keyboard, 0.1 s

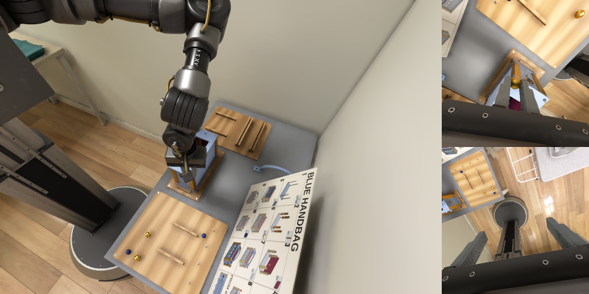R -399 218 3, 0 100 0, -53 0 -85, 110. L -87 585 308, 0 100 -1, -100 0 5, 17. Camera 735, 2 82 57, 100 -2 0

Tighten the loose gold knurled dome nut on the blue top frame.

L> e13 x4
